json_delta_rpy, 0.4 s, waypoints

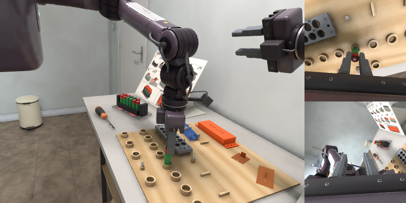R 544 -200 368, 0 100 -8, 43 -8 -90, 36. L 427 -121 75, 0 0 -100, -50 -87 0, 17. Base. Camera 118 -520 389, 49 81 -34, 86 -50 5

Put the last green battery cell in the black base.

{"right": {"position": {"x": -0.1, "y": -0.3, "z": 0.0}}, "left": {"position": {"x": 0.5, "y": 2.8, "z": 60.0}, "rotation": {"roll": 0.0, "pitch": -0.1, "yaw": 0.0}, "grip": 0.00}, "base": {"forward": 0.0, "left": 0.1, "turn_left": 0.0}}
